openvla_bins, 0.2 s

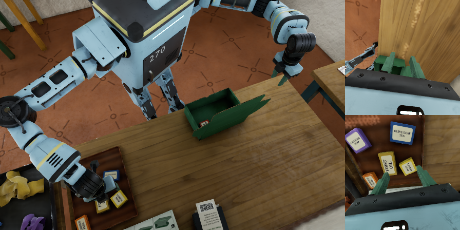R -263 316 854, 3 47 88, 89 -41 19, 73. L 473 -161 949, 3 48 88, 39 80 -45, 40. Base. Camera 999, -3 -48 -88

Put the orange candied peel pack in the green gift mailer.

94 158 115 129 128 127 163 128 128 128 128 128 128 92 128 128 128
